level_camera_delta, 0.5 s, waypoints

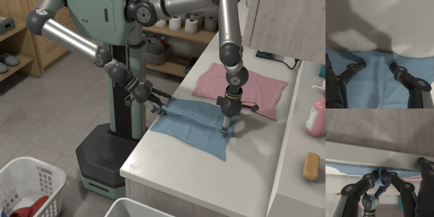R 25 841 1055, 75 62 -21, 17 13 98, 0, tips 0 -9 146, 23 78 145, 0 8 148, -23 89 140. L 270 841 956, -1 100 -1, -36 -2 -93, 44, tips 0 28 145, 23 -99 132, 0 -34 146, -23 -103 129. Camera 1759, 2 62 79, 100 -3 0

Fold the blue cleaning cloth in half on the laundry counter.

R500500500500500500501t500525486i500500500m500464476r500500500 L499504499499500501486t500491500i500496497m500506501r500501500
